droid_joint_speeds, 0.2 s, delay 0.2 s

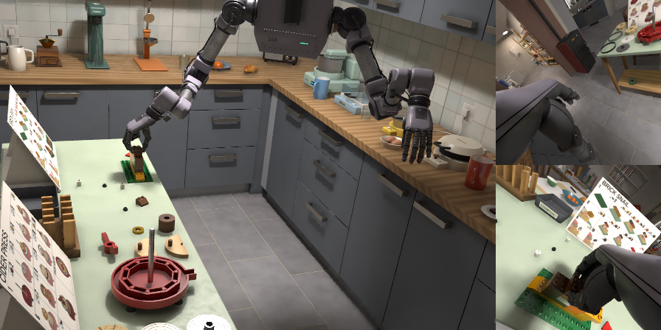R joints -15 27 102 -10 -73 74, 365 -498 944, 0 0 -100, 48 -88 0, 25, tips 14 26 124, 22 65 125, 5 66 124, -12 43 56, -28 40 51. L joints 31 27 97 27 -90 3, 593 424 1178, 0 0 -100, -100 0 0, 96, tips 15 12 123, 26 -105 124, 5 -106 125, -16 -106 122, -40 -102 103. Torso joints 794. Base. Camera 2134 123 1730, -91 -10 -40, -16 98 10

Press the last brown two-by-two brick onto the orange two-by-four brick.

[0.00, 0.03, 0.07, 0.02, -0.07, -0.01, 0.89, 0.000, 0.000, 0.000, 0.000, 0.000, 0.000, 0.000, 0.000, 0.000, 0.000, 0.000, 0.000, 0.000, 0.000, 0.000, 0.00, -0.01, 0.00, 0.00, 0.00, 0.00, 0.00, 0.000, 0.000, 0.000, 0.000, 0.000, 0.000, 0.000, 0.000, 0.000, 0.000, 0.000, 0.000, 0.000, 0.000, 0.000, 0.001, 0.000, 0.000, 0.00]
